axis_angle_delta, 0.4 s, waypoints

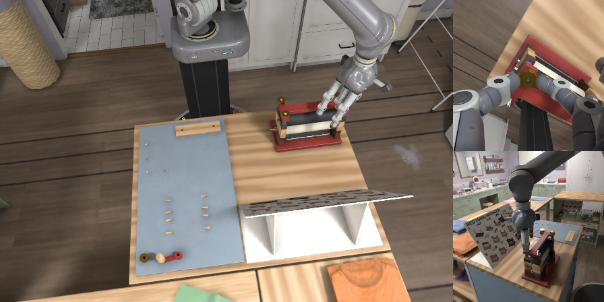R 484 439 205, -1 0 -100, 50 -86 -1, 20, tips 0 -23 175, 30 95 176, 0 20 177, -30 95 176. Base. Camera 1158 -5 1055, -54 4 -84, 13 99 -4

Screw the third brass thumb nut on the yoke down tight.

position: 0.1 0.0 -0.2; rotation: 0.00 0.00 -1.00 42.8; gripper: 0.5; thumb: 0.0 1.1 -0.4; index: 0.0 0.1 0.0; middle: 0.0 -1.7 -0.6; ring: 0.0 0.0 0.0
base: 0.0 0.0 0.0
